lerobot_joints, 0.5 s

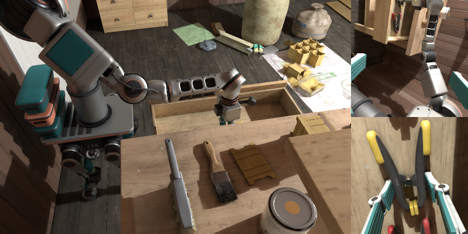R joints 43 22 -26 51 64 -106 32, 641 -416 28, 1 -5 -100, 11 -99 5, 57. L joints 62 57 -48 122 -84 74 -143, 442 110 469, 0 -85 -53, 0 -53 85, 144. Torso joints 367. Camera 365 -1098 884, 7 69 -72, 99 -15 -4
{"right_j1.pos": 43.0, "right_j2.pos": 22.4, "right_j3.pos": -26.4, "right_j4.pos": 51.5, "right_j5.pos": 64.4, "right_j6.pos": -105.9, "right_j7.pos": 32.0, "right_grip.pos": 39, "left_j1.pos": 62.5, "left_j2.pos": 57.0, "left_j3.pos": -48.3, "left_j4.pos": 121.6, "left_j5.pos": -83.9, "left_j6.pos": 73.5, "left_j7.pos": -143.5, "left_grip.pos": 100, "t1.pos": 366.9}

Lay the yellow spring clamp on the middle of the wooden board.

{"right_j1.pos": 44.1, "right_j2.pos": 24.0, "right_j3.pos": -23.8, "right_j4.pos": 63.6, "right_j5.pos": 74.6, "right_j6.pos": -124.3, "right_j7.pos": 45.2, "right_grip.pos": 34, "left_j1.pos": 62.6, "left_j2.pos": 57.0, "left_j3.pos": -48.3, "left_j4.pos": 121.7, "left_j5.pos": -83.9, "left_j6.pos": 73.6, "left_j7.pos": -143.4, "left_grip.pos": 100, "t1.pos": 366.3}
